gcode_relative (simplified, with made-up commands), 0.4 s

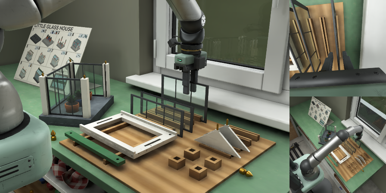R 699 52 888, 0 0 -100, 100 0 0, 25. Camera -117 -582 1209, 66 68 -32, 72 -69 0

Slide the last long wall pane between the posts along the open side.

G91 G1 X0.0 Y-0.1 Z-0.6 A0.0 B0.0 C0.0 S4.8
